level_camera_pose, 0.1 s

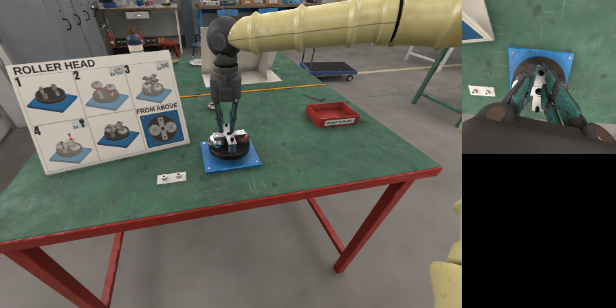R -14 342 559, 0 100 0, 100 0 1, 19. Camera 1264, 0 64 77, 100 0 0
R496586390500600500600500501019

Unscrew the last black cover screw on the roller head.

R495585390500600500592500462019
